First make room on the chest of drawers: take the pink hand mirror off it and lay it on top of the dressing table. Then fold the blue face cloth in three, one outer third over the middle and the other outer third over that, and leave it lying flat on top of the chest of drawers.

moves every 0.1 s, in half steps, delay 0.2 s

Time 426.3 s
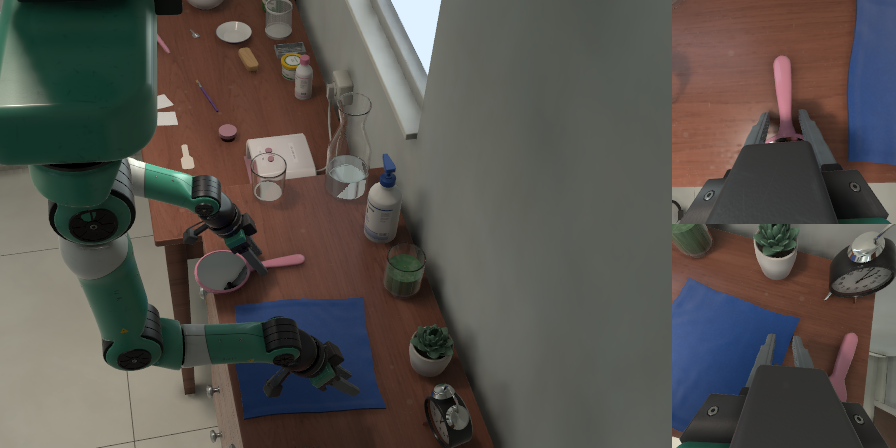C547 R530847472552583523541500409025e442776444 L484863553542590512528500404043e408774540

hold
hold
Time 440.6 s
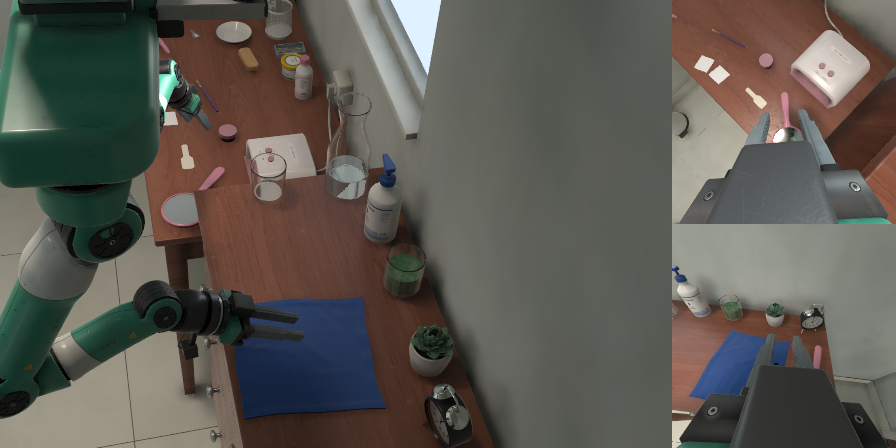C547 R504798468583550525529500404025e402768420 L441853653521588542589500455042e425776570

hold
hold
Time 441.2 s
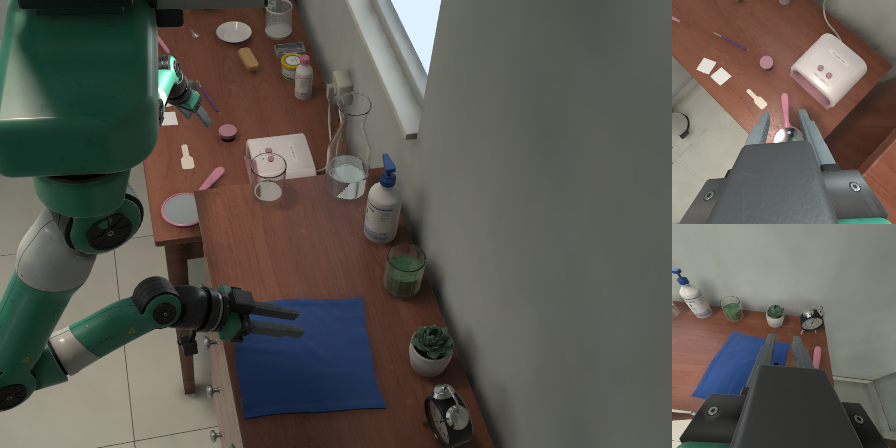C547 R504799468582551526530500405025e401767420 L441851652523587543589500454042e425776568

R467596502493488515500 L538494392516516491495
R464602501494488516500 L546494372510520493492
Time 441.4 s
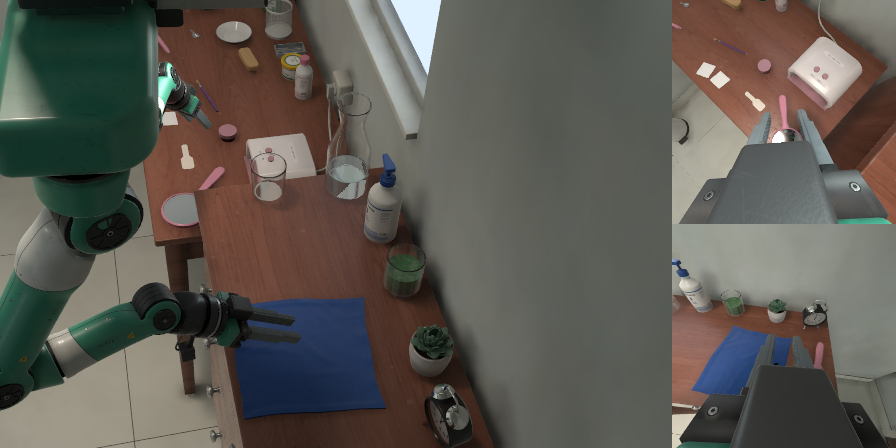C547 R501807468579555528533500406025e400767421 L444851645527583548587500451034e424778561

R462602502494488516500 L551494361505522497500
R462602502494488516500 L553494357502524499497
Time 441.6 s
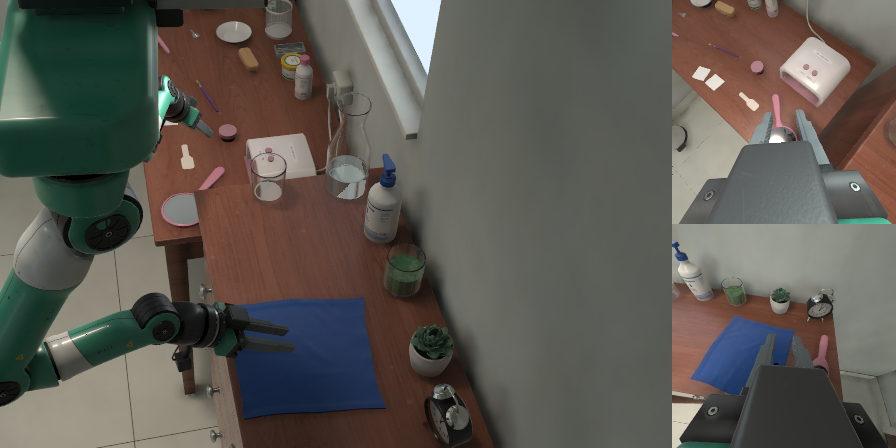C547 R499813468577557529535500406025e399766421 L446851638530582549585500447031e424780550

R462602502494488516500 L553496354500526500500
R463602504494488516500 L552498352498530501500
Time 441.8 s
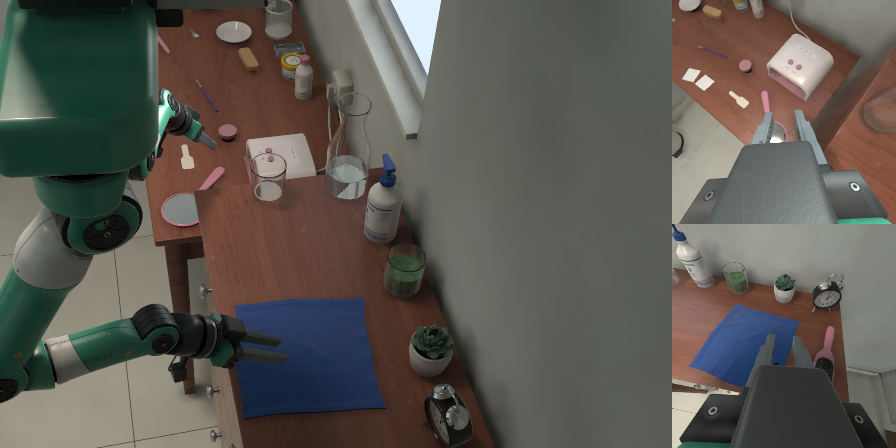C547 R496821468573561530538500408025e399767423 L450850627533581548582500442028e423780540

R462602502493488517500 L551500351497534500500
R463602504492488516500 L550500349497538500497
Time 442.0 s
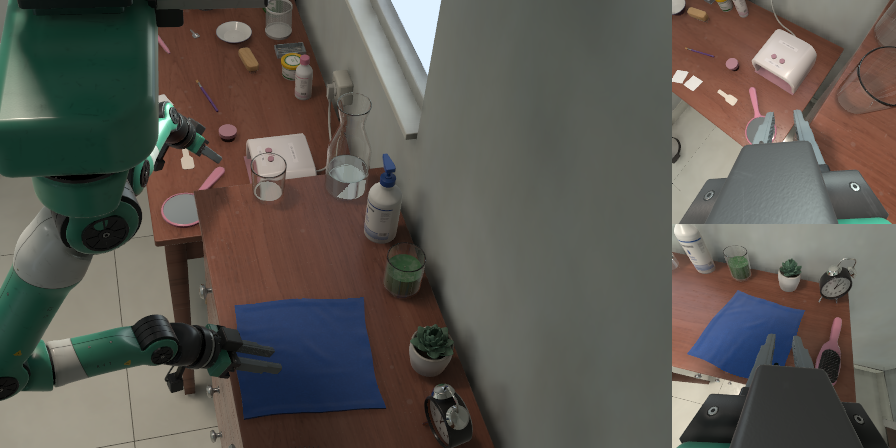C547 R493831468569565532542500409025e399767424 L455850612537582544576501435028e422780531

R462602502492488516500 L550502349497542502500
R462600502492488516500 L547504349493546505500
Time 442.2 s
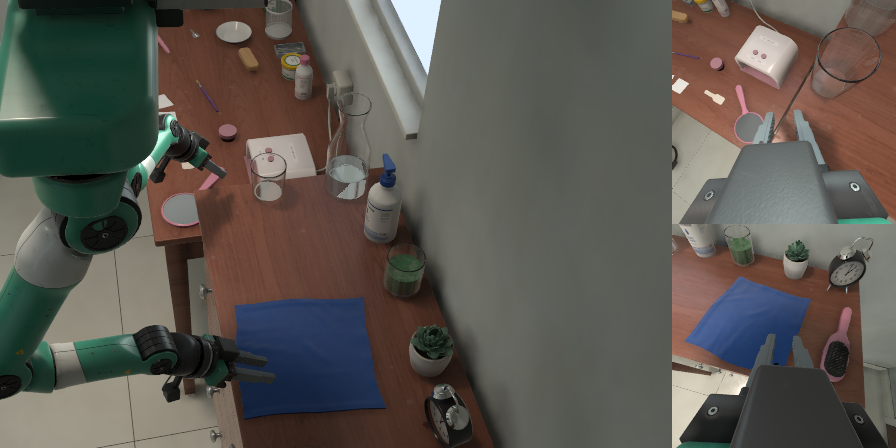C547 R491837469566568532544500410025e400768425 L458850604540582541571501430025e419778523

R465590503493490515500 L545506350493548507500
R472574503494490512500 L542506355491550509500
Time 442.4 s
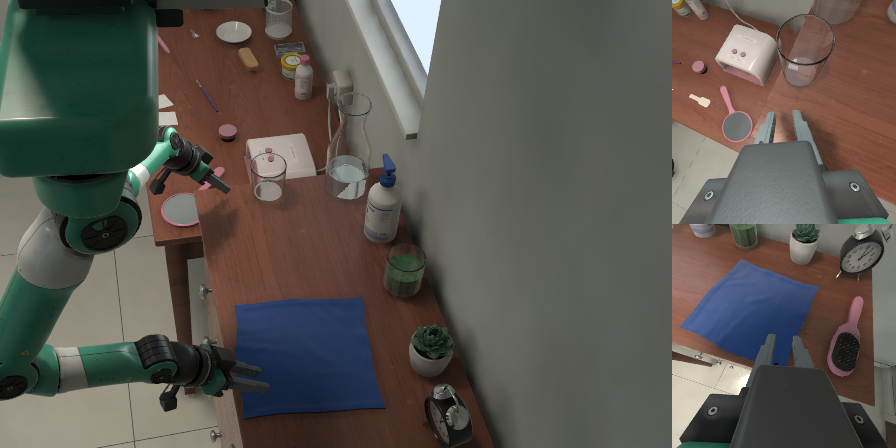C547 R488845469562571532547500411025e402770426 L462850592543583535562501422025e414776518

R481548501 L540508356493550510500
L538508360494550512500
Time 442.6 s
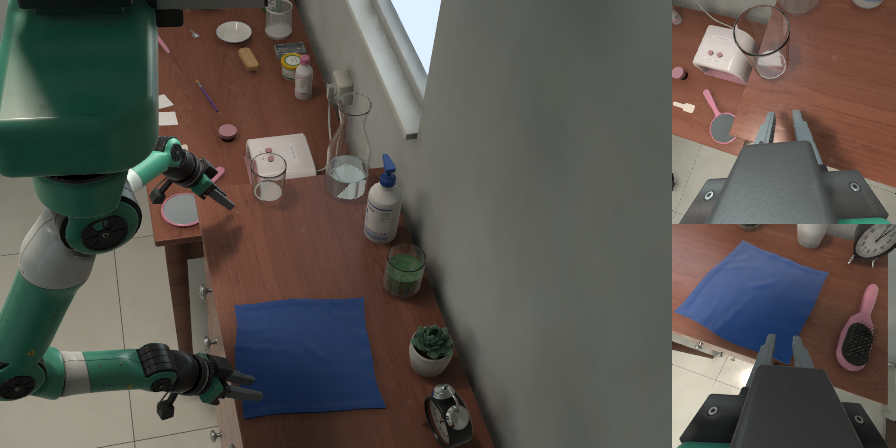C547 R485853469558574533549500413025e404771427 L466851578545585526549501413025e408774516

R496510501 L535508360496550508500
L533508364498552504500
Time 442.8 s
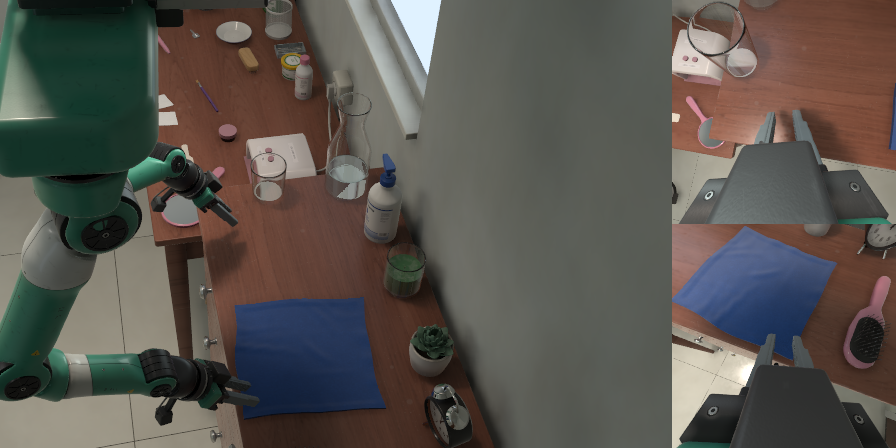C547 R484855469557575533550500414025e405771427 L468852570545587520540501408025e400773519

L530510366499550496500
L527510368499550488500
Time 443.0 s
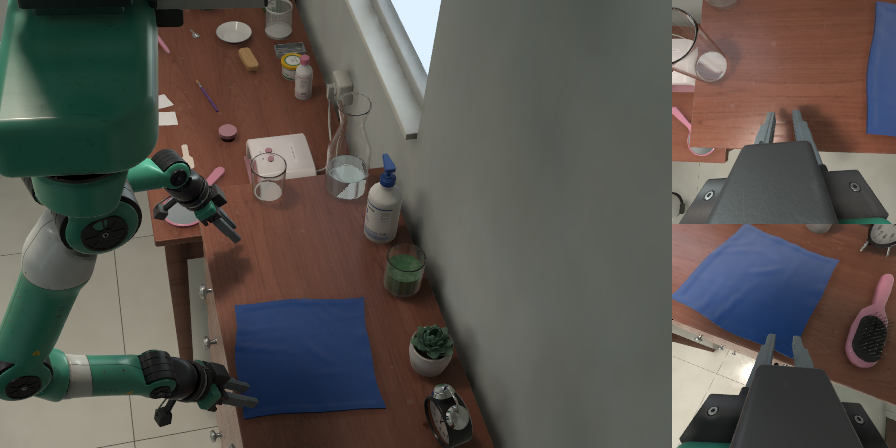C547 R484855469557575533550500414025e405771427 L471852559546588514528501404025e392772527

L521510374500548483500
L516510378499548478500
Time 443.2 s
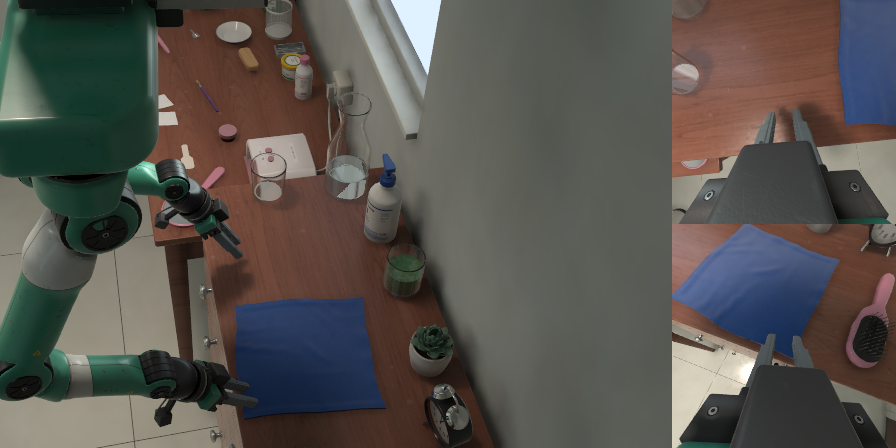C547 R484855469557575533550500414025e405771427 L473853549549587508515501401025e389772537

L514510382497546475500
L512508386496544473500
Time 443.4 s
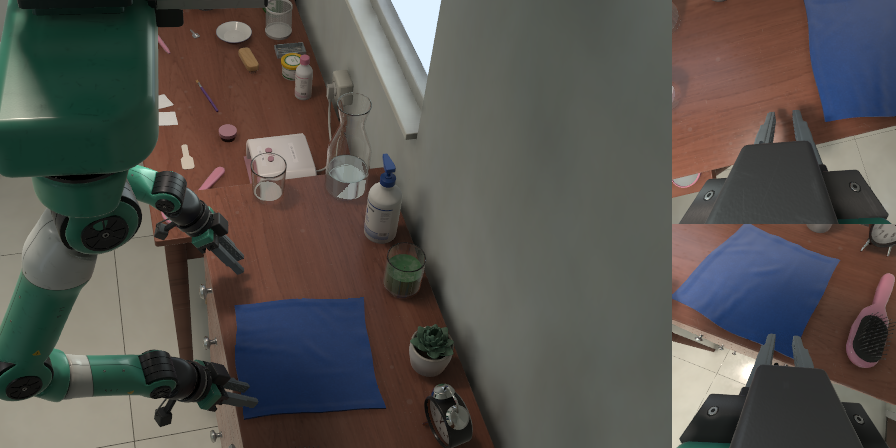C547 R484855469557575533550500414025e405771427 L475854538555583501499501400025e389772548

L508506401494538477500
L505504420494530482500
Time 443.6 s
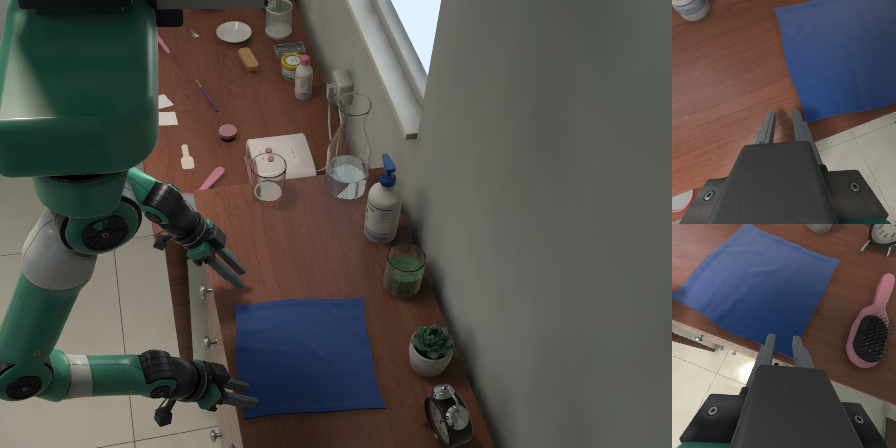C547 R484855469557575533550500414025e405771427 L476854532559580495491501400025e393772557

L500504448495520489500
hold
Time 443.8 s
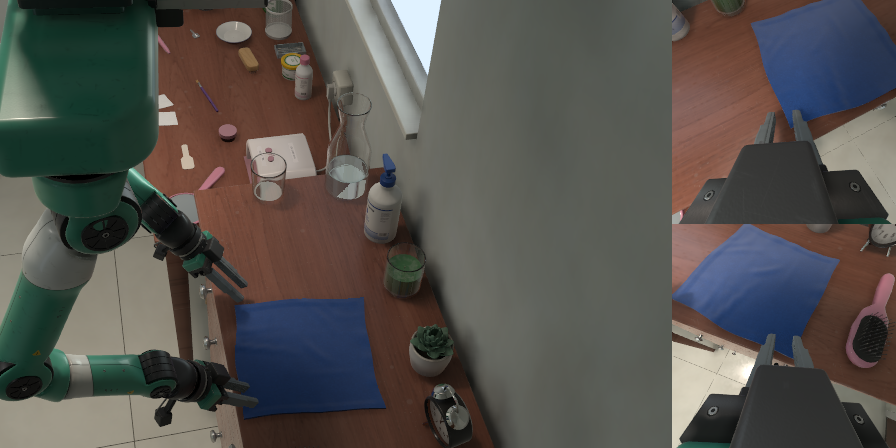C547 R484855469557575533550500414025e405771427 L476855525563577489482501402025e397773562

hold
L499500496
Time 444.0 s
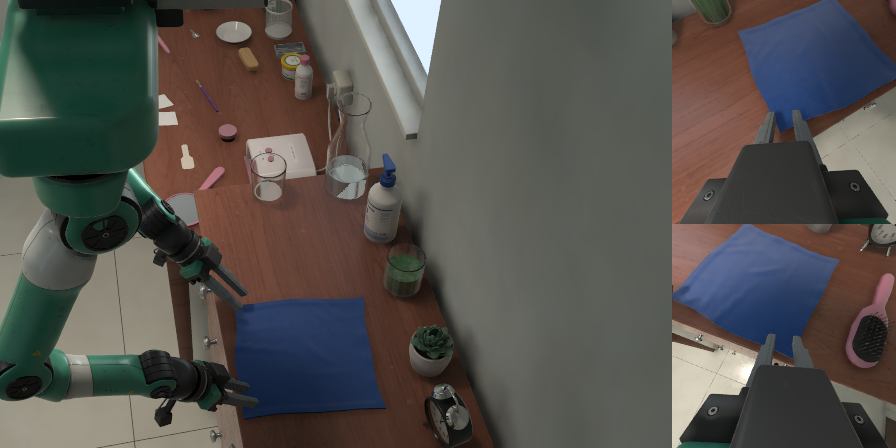C547 R484855469557575533550500414025e405771427 L476855522564575485478500403025e399773564

hold
hold
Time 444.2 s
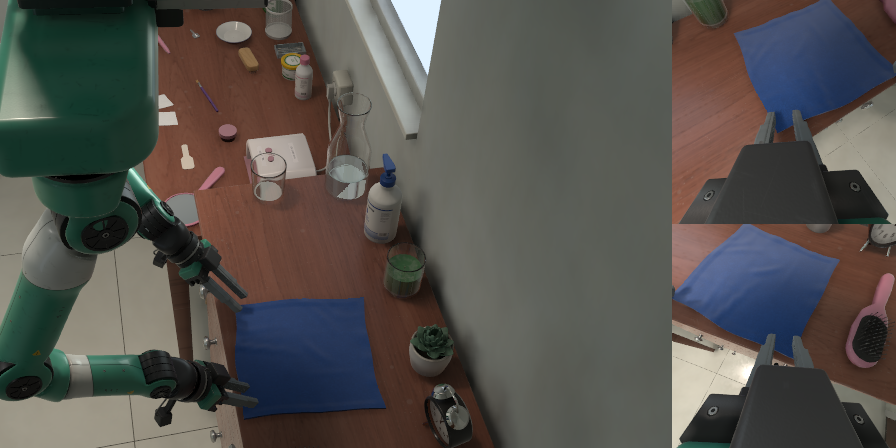C547 R484855469557575533550500414025e405771427 L476855521564575485477500403025e399773564

R497516500 L498518494
R496534501 L497534490
R496546501 L497546490
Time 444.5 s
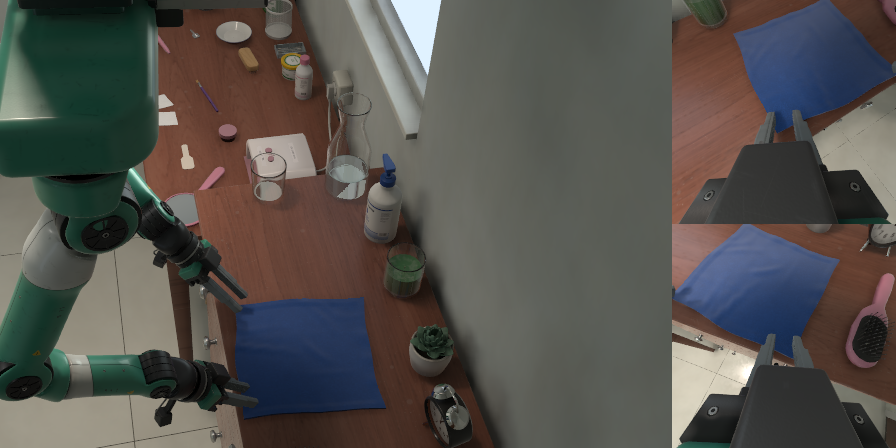C547 R484856469557575533550500414025e405771427 L476856521564575485477500403025e400773564

R497546500 L499546491
R497534500 L498534497
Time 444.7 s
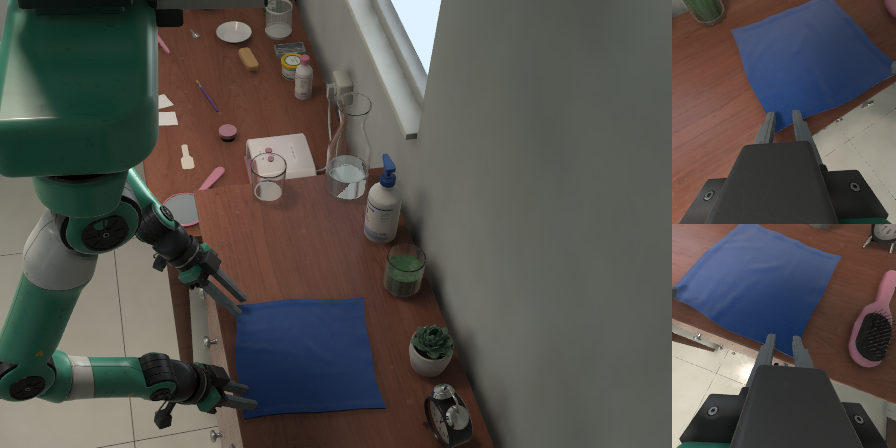C547 R484859469557575533550500414025e407772427 L476859520564575485477500403025e402774563

R497520500501500502492 L498520497501500502492
R497508502 L497508495
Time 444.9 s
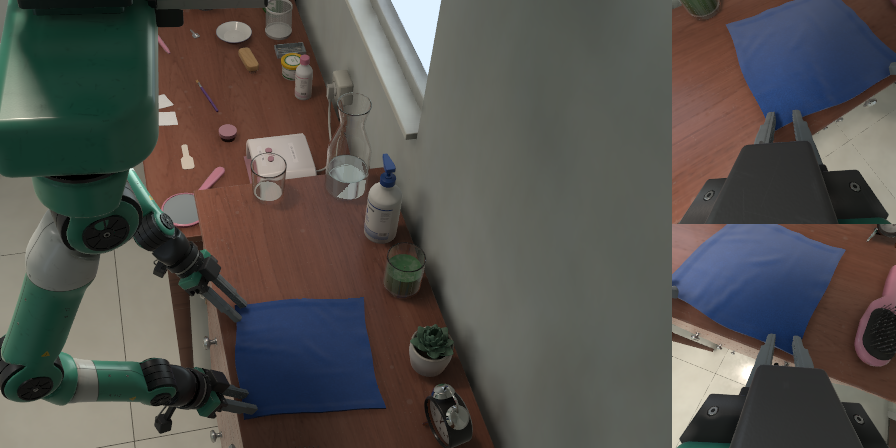C547 R484862469557575533550500414025e409773428 L476862520565575485477500403025e404775562

R493506505500500503490e513502484 L496506491501502502490
R490508510498500504490e522502469 L495506489501500502491
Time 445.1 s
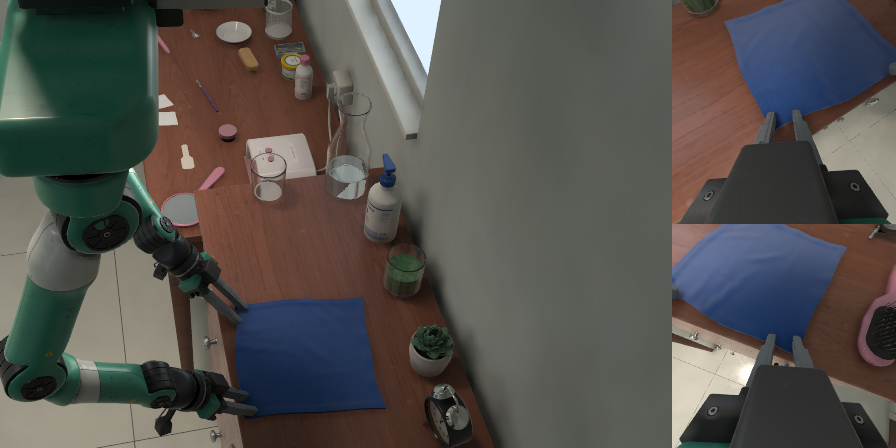C547 R484863469558575533550500413023e409773428 L476863519565575485477500403017e405775562

R489506513498500501492e531502461 L495506486501500502492
R491506509498500501494e526502467 L495506489
